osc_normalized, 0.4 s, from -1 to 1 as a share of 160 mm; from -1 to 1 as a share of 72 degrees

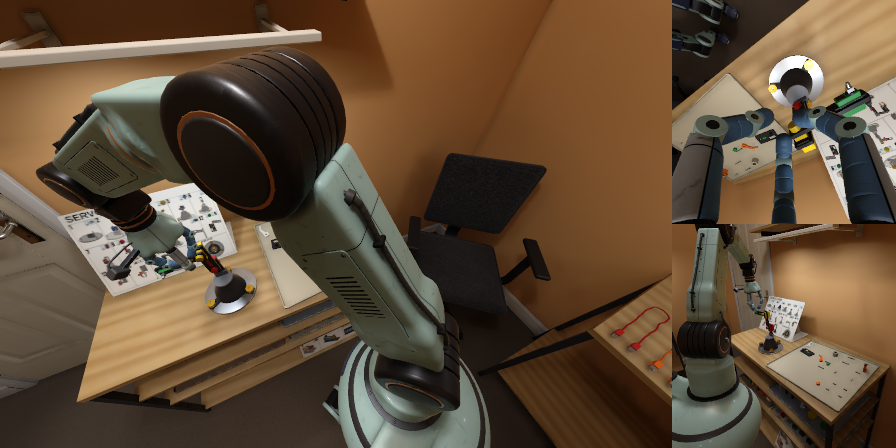R 477 174 1103, 0 -6 -100, 100 4 0, 22, tips 0 -20 145, 16 9 145, -16 9 145. Base. Head -48 48. Camera 23 151 1553, 45 -50 -74, -74 -67 0

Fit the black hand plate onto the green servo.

[-0.254, -0.214, 0.029, 0.009, 0.013, 0.217, 0.76, 0.000, -0.033, 0.022, 0.056, 0.028, 0.036, -0.046, 0.029, 0.031, 0.000, 0.000, 0.000, 0.000, 0.000]
